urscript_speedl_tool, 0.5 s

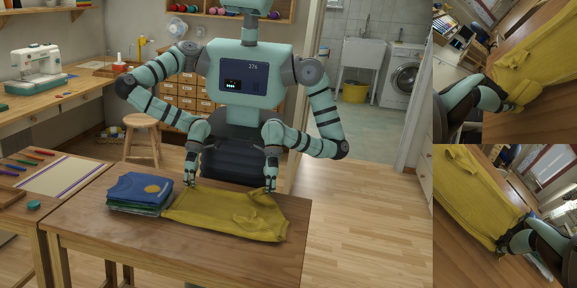R -54 660 1153, 1 100 3, -29 3 -96, 0, tips 12 34 106, 20 42 105, 3 42 106. L 210 634 1091, 0 100 4, -2 -4 100, 0, tips 12 -31 106, 16 -44 106, 3 -42 106. Base. Camera 689, 2 40 92, 100 -5 0

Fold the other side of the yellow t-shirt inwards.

speedl(in_tool([0.000, 0.031, -0.032, 0.15, 0.00, 0.00]), a=5) # right
rq_move(255) # right
set_thumb([0.000, 0.000, 0.000]) # right
set_index([0.000, 0.000, 0.000]) # right
set_middle([0.000, 0.000, 0.000]) # right
speedl(in_tool([0.025, -0.047, -0.049, -0.14, -0.01, 0.23]), a=5) # left
rq_move(255) # left
set_thumb([0.000, 0.000, 0.000]) # left
set_index([0.000, 0.000, 0.000]) # left
set_middle([0.000, 0.000, 0.000]) # left
set_base([0.000, 0.000, 0.000])
